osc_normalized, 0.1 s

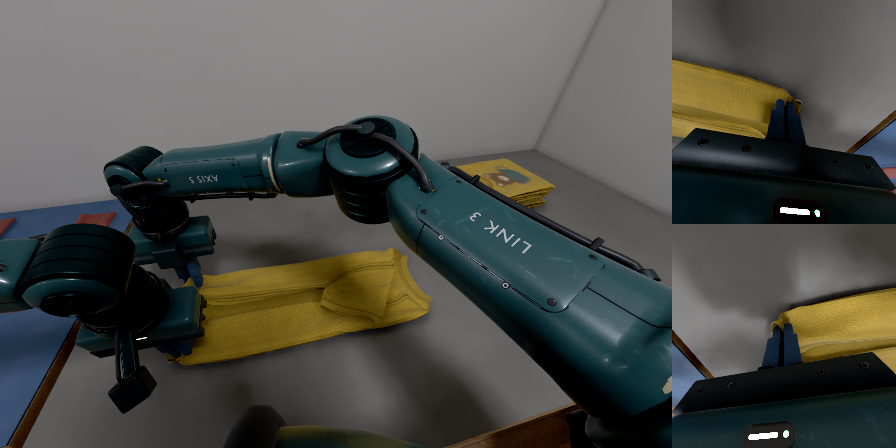R 476 149 814, -1 1 -100, -1 -100 -1, 3. L 348 147 816, 17 0 -98, 1 100 0, 2. Base. Head -14 39. Camera 112 -21 1194, 75 -19 -63, -25 -97 0

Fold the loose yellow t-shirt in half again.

[-0.001, -0.021, 0.058, 0.013, -0.005, 0.000, 0.99, 0.000, -0.023, 0.060, 0.005, -0.001, -0.001, 1.00, 0.000, 0.000, 0.000, 0.000, 0.000]
